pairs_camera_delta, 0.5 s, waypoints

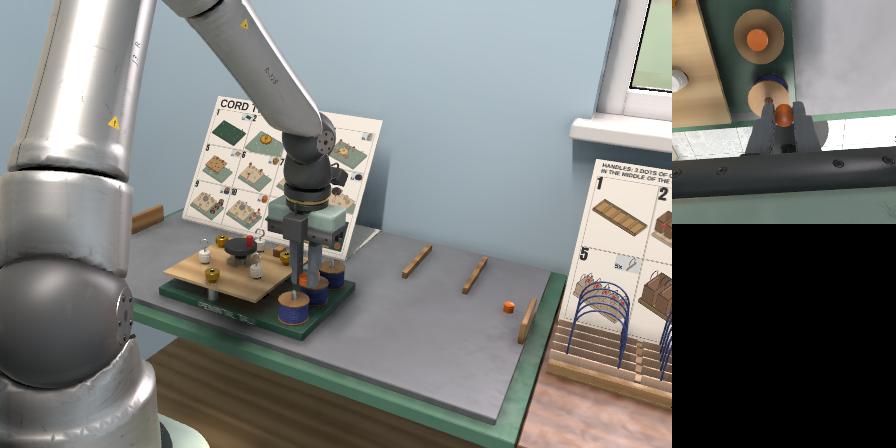R -48 83 933, -4 93 37, 89 20 -40, 17. Base. Camera 539, 5 -93 -38

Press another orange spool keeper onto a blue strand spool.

position x=-17 y=+5 z=+10 rotation rx=+0.1 ry=+0.0 rz=+0.2 grip=-17 | base forward=+0 left=+0 turn_left=+0.0
